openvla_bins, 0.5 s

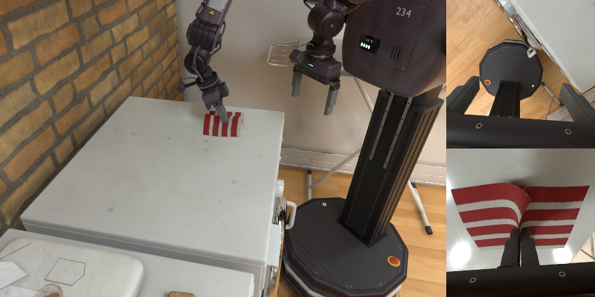R 6 -97 1066, 38 75 54, 5 -60 80, 2. L 237 -128 892, 1 80 60, -55 -50 67, 110. Camera 1436, 0 -80 -60

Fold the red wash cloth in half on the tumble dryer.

127 99 78 128 128 128 0 128 128 128 128 128 128 255
